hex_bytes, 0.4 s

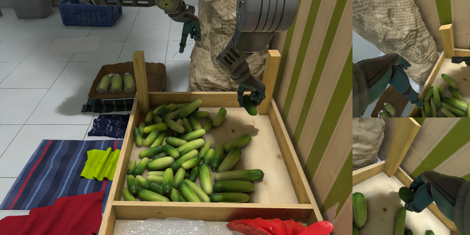R 251 610 836, -5 100 -1, 98 5 20, 30, tips 15 23 124, 24 68 125, 6 67 125, -10 42 56. L 40 429 962, 0 100 0, -55 0 -83, 96, tips 15 12 123, 21 -106 124, 4 -106 125, -13 -107 122. Base. Camera 790, -2 63 78, 100 3 0

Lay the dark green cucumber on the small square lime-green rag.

800800800800800800D77800800800800800800800800800800800800800800800800800800000800800800800800800800800800800800800626AFE70A
